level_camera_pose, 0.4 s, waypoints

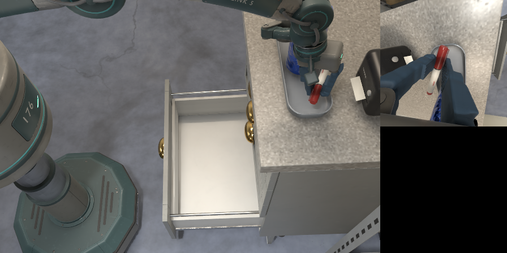R 224 765 512, 21 98 -5, -89 21 40, 19. Camera 1721, -7 87 48, 100 8 0
R556691378521598495411521540019

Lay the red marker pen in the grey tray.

R557696381525597496410525535012
